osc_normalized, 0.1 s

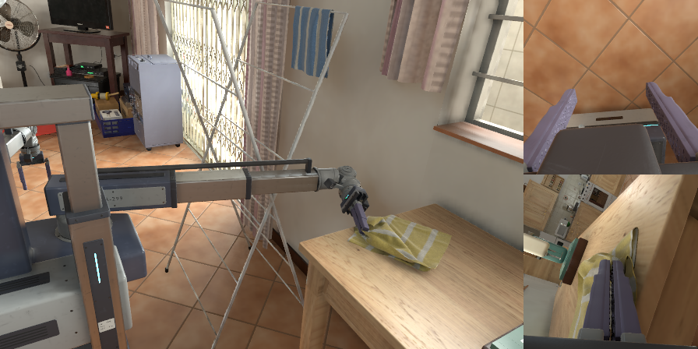R -365 -828 779, -89 44 -15, 29 27 -92, 2. L 654 -42 577, 0 0 -100, 0 -100 0, 80. Camera -990 -148 1343, 78 -45 -43, -47 -88 5

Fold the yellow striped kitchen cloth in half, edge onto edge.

[-0.008, 0.029, 0.000, 0.000, 0.000, 0.068, 1.00, 0.000, 0.000, 0.000, 0.000, 0.000, 0.000, -1.00]
